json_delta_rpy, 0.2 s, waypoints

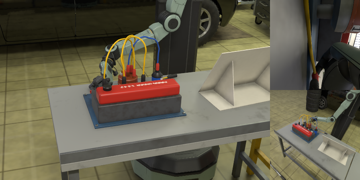R 340 -554 19, 34 -77 -54, 94 32 13, 3, tips 22 38 129, 25 67 131, 8 53 77, -13 50 69. Base. Camera 1908 -668 843, -87 18 -46, 19 98 2

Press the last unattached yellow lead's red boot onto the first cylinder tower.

{"arm": {"position": {"x": 2.2, "y": -15.4, "z": 22.2}, "rotation": {"roll": 2.0, "pitch": -6.8, "yaw": 0.4}, "grip": 0.00, "thumb": {"thumb_x": 1.3, "thumb_y": 12.4, "thumb_z": -5.3}, "index": {"index_x": 3.0, "index_y": -13.8, "index_z": -7.7}, "middle": {"middle_x": 0.0, "middle_y": -0.1, "middle_z": 0.0}, "ring": {"ring_x": 0.0, "ring_y": 0.8, "ring_z": -1.3}}, "base": {"forward": 0.3, "left": 0.0, "turn_left": 0.0}}
